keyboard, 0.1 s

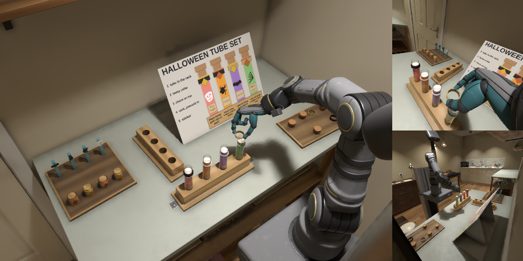R 138 768 689, -28 87 -41, -82 0 57, 15, tips 13 20 104, 13 57 105, 5 37 53. Base. Camera 960, 0 74 67, 100 0 0

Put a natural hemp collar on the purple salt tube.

> a8 f6 s5 q2 x15
